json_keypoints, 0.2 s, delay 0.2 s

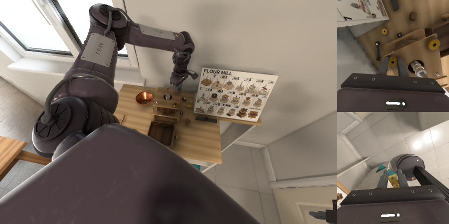R 365 -339 212, 0 0 -100, -99 -17 0, 26. L 541 365 173, 0 0 -100, -100 -5 0, 25. Base. Head 43 56. Camera 108 49 719, 41 38 -83, 68 -74 0
{"right": {"points": [365.2, -339.0, 332.2, 387.3, -335.2, 212.1, 342.3, -342.8, 212.3]}, "left": {"points": [540.5, 364.3, 293.1, 518.3, 363.6, 173.0, 563.0, 365.7, 173.1]}, "base": [0.0, 0.0, 0.000], "head": [0.743, 0.977]}

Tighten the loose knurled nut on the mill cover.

{"right": {"points": [365.1, -339.2, 332.5, 387.2, -335.3, 212.4, 342.3, -342.9, 212.5]}, "left": {"points": [540.7, 364.6, 293.2, 514.1, 366.6, 173.0, 568.6, 361.7, 173.3]}, "base": [-0.1, 0.0, 0.000]}
